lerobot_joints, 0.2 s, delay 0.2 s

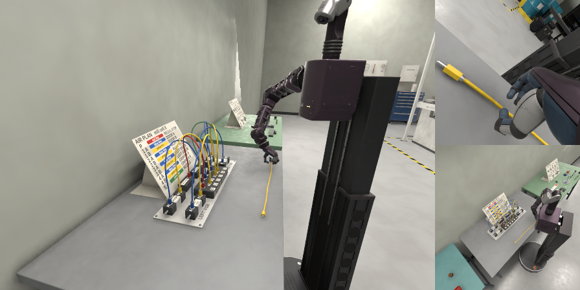R joints 23 75 -86 107 -95 56 47, 135 -309 31, 5 3 -100, -93 38 -4, 9, tips 14 24 91, 14 55 92, 6 36 63, -8 34 56, -18 33 50. Torso joints 863. Base. Camera 534 862 541, -7 -95 -31, -100 6 2
{"j1.pos": 22.9, "j2.pos": 74.6, "j3.pos": -86.5, "j4.pos": 107.0, "j5.pos": -95.1, "j6.pos": 56.5, "j7.pos": 46.7, "grip.pos": 12, "thumb_x.pos": 14.4, "thumb_y.pos": 23.7, "thumb_z.pos": 90.7, "index_x.pos": 14.5, "index_y.pos": 55.2, "index_z.pos": 91.9, "middle_x.pos": 5.6, "middle_y.pos": 36.2, "middle_z.pos": 62.8, "ring_x.pos": -8.5, "ring_y.pos": 33.8, "ring_z.pos": 55.9, "little_x.pos": -17.9, "little_y.pos": 33.1, "little_z.pos": 49.8, "t1.pos": 862.8, "forward.pos": 0.0, "left.pos": 0.0, "turn_left.pos": 0.0}

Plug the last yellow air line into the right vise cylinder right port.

{"j1.pos": 23.5, "j2.pos": 75.9, "j3.pos": -88.6, "j4.pos": 105.4, "j5.pos": -103.7, "j6.pos": 67.0, "j7.pos": 51.8, "grip.pos": 12, "thumb_x.pos": 14.5, "thumb_y.pos": 23.2, "thumb_z.pos": 90.6, "index_x.pos": 14.4, "index_y.pos": 55.1, "index_z.pos": 91.9, "middle_x.pos": 5.6, "middle_y.pos": 36.3, "middle_z.pos": 62.9, "ring_x.pos": -8.1, "ring_y.pos": 33.6, "ring_z.pos": 56.4, "little_x.pos": -17.3, "little_y.pos": 33.3, "little_z.pos": 49.0, "t1.pos": 862.9, "forward.pos": -0.1, "left.pos": -0.1, "turn_left.pos": 0.0}
